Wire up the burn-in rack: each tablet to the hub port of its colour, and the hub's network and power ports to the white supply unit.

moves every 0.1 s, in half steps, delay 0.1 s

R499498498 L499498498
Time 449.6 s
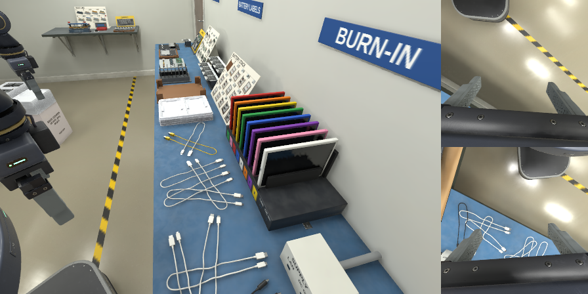C540 R431571301500600500426500567110e378506244 L331584426500600500426500567110e282508367

B503502497
B509506489
R498500501 B519511478
L499502503 B529516467
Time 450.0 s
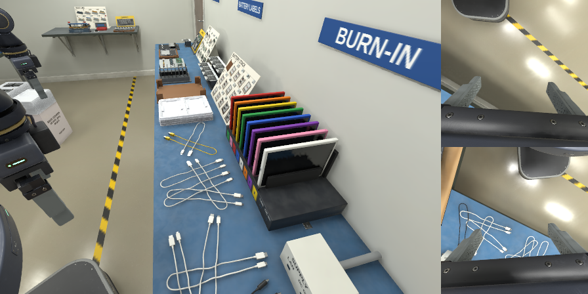C540 R431571301500600500428500569110e378506245 L335583428500600500428500569110e283508370

B538520458
B544524450
B551528442
B555529438
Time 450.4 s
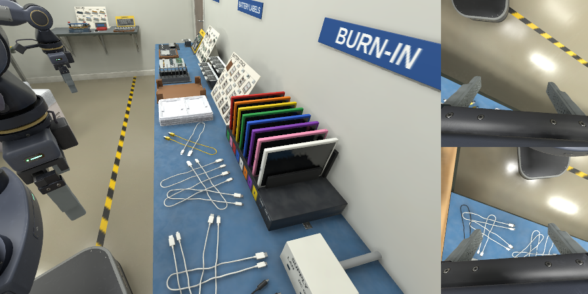C540 R437571305500600500438500578110e376506255 L358584444500600500438500578110e297508391

B559530434
B561531432
B560531433
B556529437
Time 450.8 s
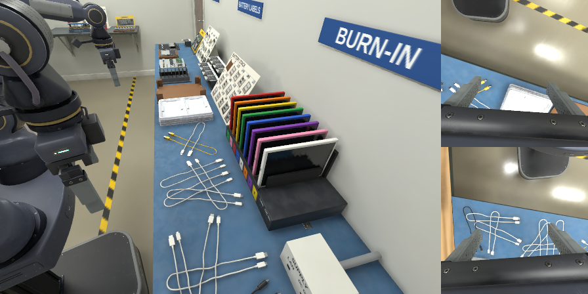C540 R446571310500600500454500589110e376506272 L396584461500600500454500589110e325508420

B553528439
B545525448
B540522454
B531517465
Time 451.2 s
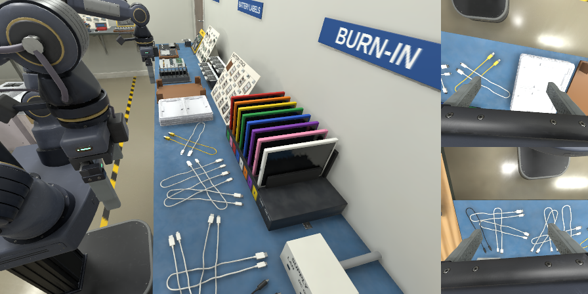C540 R454571311500600500470500595110e379506286 L430584469499600500470500595110e355508441

B522513475
B513508485
hold
hold
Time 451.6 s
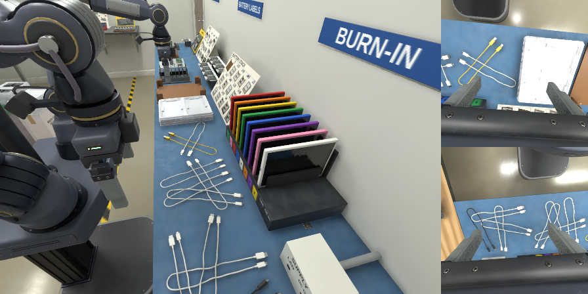C540 R457571312500600500476500597110e380506293 L444584471499600500476500597110e369508449

hold
hold
hold
hold
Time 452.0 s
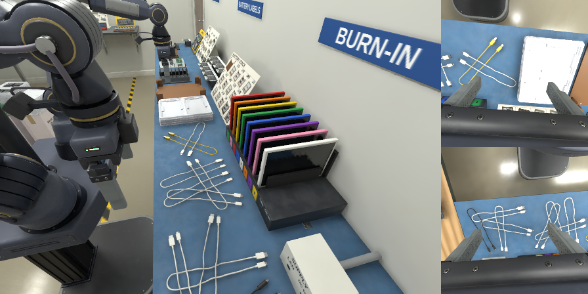C540 R457571312500600500476500597110e381506293 L443584470500600500476500597110e370508450

hold
hold
R497506499e500506500 L497506499e500506500
R497518499e500518500 L497518499e500520500
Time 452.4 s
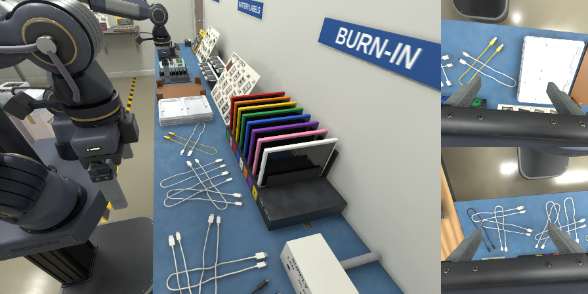C540 R457571312500600500476500597110e381506293 L443584470500600500476500597110e370508450

R497532499e500534500 L497532499e500534500
R499544498e500542500 L499542498e502542499
R499554498e502544499 L499552498e503544501
R497550499e502542499 L497550499e501544502
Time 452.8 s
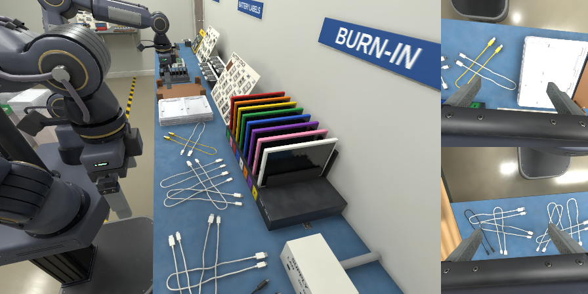C540 R457581311500600500476500597110e381515293 L443594470499600500476500597110e370516450

R498540501e500542500 L498542501e500542500
R497540499e500542500 L498540501e500542500
R497542499e500542500 L497540499e500542500
R497538499e500542500 L497538499e500542500
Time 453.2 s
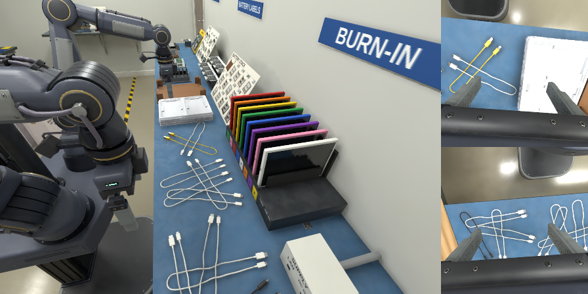C540 R457589312500600500476500597110e381521293 L443602470500600500476500597110e370523450

R497538499e500542500 L499538498e500542500
R497540499e500540500 L499540498e500542500
R497542499e500542500 L497540499e500542500
R497538499e500542500 L497536499e499542498
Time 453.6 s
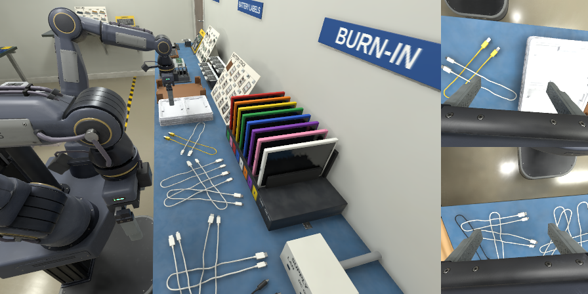C540 R457598312500600500476500597110e381530293 L443611470500600500476500597110e370532450

R499528498e498542501 L497528499e497542499
R499514498 L497516499
hold
hold
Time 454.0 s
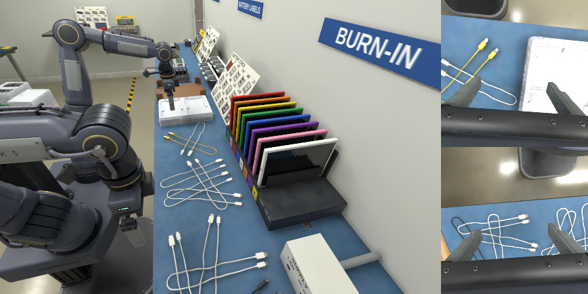C540 R457603311500600500476500597110e381538293 L443616470500600500476500597110e370540450

hold
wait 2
R498500501 L499500498500502500500
R499502503 L500500496500504500500
R502502506501500497500 L501502494500506500500
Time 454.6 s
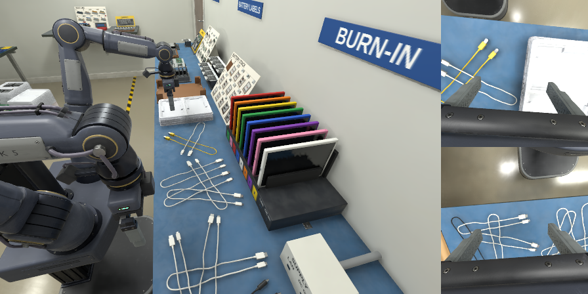C540 R457603312500600500476500597110e381538293 L443617470499600500477500597110e370540450

R501502509502500496496 L502502492500508500496
R500504512502500496500 L504504488500512500500
R503506515502500496493 L506504487500514500493
R505508518502500496500 L505504485500516500500
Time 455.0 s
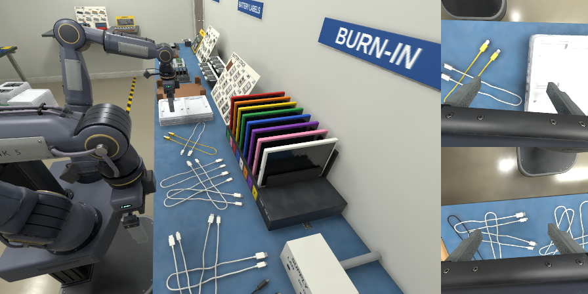C540 R457604314502600501476499597110e381538293 L444617468499600500484500599104e371540450

R506508520504500495495 L505506482500520500496
R507508522503500493500 L506508480499522498500
R506508525503500493496 L506508477499524498496
R508510528505500492500 L508508476502526499500
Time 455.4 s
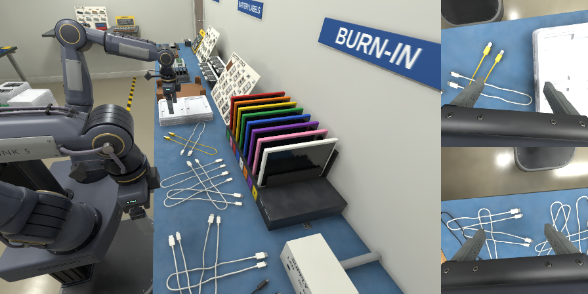C540 R460606319506600504476498597094e382538293 L446619463500600499502501600095e372540450

R509510530505500492495 L510508475502528499495
R511510531505500492500 L510510472500530500500
R511512531506500491495 L510512472500530500495
R512514533506500491500 L511512469500532500500
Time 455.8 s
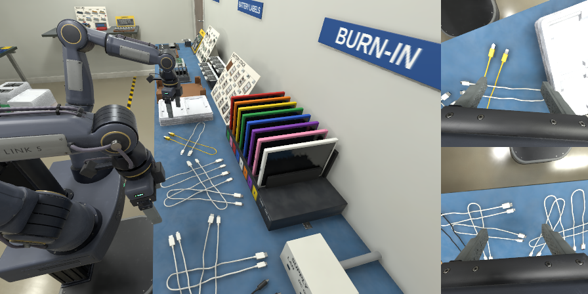C540 R462609326512599507476496597084e384538292 L449622458500600500524500597085e374540450

R512512533505502490494 L513512468500534500494
R511512536505500490500 L514512467500536500500
R512512537505500490494 L514510470500536500495
R513512539506500491500 L514512470500536500500
